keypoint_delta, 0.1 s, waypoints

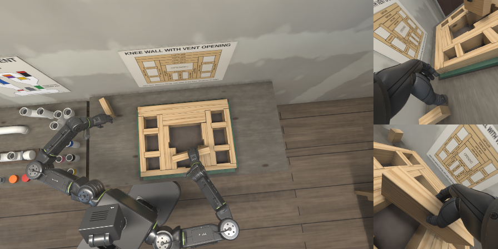R 20 1276 72, -1 99 16, -27 -16 95, 32, tips 12 17 104, 18 61 105, 4 61 105, -10 61 102, -23 60 91. L -498 1211 251, 0 100 -1, -86 0 -51, 48, tips 13 -9 104, 18 -70 105, 3 -69 105, -10 -70 102, -23 -72 92. Base. Camera 1460, 0 98 20, 100 0 0

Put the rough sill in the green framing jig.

R481501524496496530510496503t501538484i499481494m500489497r500495499l500497500 L500500500497500497504500503t500500500i499499500m500499500r500499500 B500500499
